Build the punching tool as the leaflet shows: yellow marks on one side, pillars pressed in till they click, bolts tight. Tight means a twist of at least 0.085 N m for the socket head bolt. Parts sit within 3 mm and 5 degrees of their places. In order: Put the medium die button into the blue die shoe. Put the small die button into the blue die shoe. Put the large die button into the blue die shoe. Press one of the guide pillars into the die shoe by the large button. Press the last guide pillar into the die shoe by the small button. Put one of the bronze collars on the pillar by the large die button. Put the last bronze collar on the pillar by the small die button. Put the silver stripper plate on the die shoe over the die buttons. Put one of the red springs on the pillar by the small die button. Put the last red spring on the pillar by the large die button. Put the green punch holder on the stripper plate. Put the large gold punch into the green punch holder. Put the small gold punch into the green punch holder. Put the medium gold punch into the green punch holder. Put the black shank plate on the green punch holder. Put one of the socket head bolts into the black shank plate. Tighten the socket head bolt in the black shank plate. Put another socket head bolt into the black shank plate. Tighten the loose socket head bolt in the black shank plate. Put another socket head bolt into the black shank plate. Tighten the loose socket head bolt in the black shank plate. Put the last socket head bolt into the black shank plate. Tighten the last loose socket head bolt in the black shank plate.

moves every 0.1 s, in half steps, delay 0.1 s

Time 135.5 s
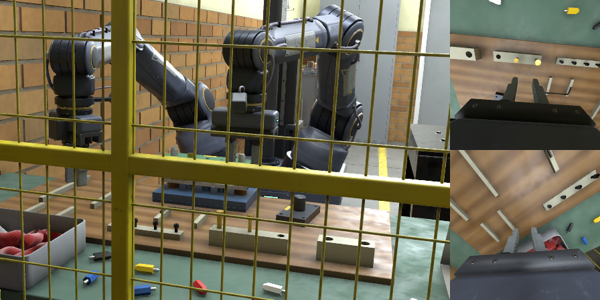C511 R434568507500600500571500429026e440503585 L513564491500600501403500526031e560497553

L518534461
L509526482
L503516495
L500508500
hold
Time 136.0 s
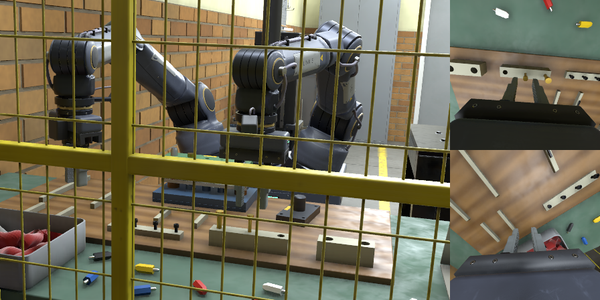C511 R434568507501600500571500429026e440503585 L515570485500600500403500526031e559502550

hold
hold
hold
hold
L501498504
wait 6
L501510504500500500497
L501520504
L502524502500500500507
